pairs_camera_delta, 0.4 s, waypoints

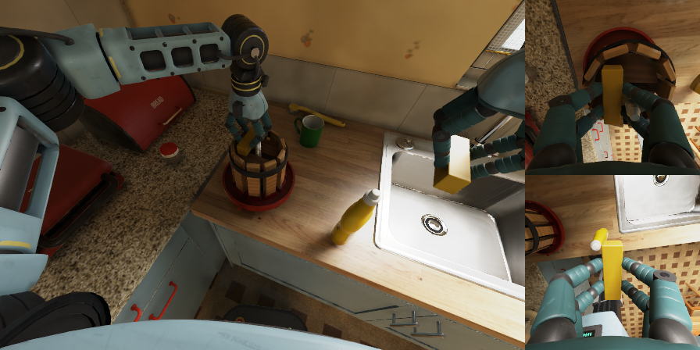R 267 -26 283, 0 59 81, 87 40 -29, 19, tips 18 -18 130, 19 18 130, -19 18 130, -19 -18 130. L -33 -100 539, -1 59 81, 89 38 -27, 19, tips 19 17 130, 19 -18 131, -19 -18 130, -19 18 130. Base. Head 7 53. Camera 1487, 0 -59 -80

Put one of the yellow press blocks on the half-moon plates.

R: position x=+0 y=+0 z=+0 grip=-14 thumb thumb_x=+0 thumb_y=+21 thumb_z=-9 index index_x=+0 index_y=-35 index_z=-20 middle middle_x=+0 middle_y=-34 middle_z=-19 ring ring_x=+0 ring_y=+34 ring_z=-19 | L: position x=+0 y=+8 z=+10 rotation rx=+0.3 ry=-0.2 rz=+0.3 grip=-14 thumb thumb_x=+0 thumb_y=-21 thumb_z=-9 index index_x=+0 index_y=+36 index_z=-23 middle middle_x=+0 middle_y=+35 middle_z=-21 ring ring_x=+0 ring_y=-34 ring_z=-19 | base forward=+0 left=+0 turn_left=+0.0
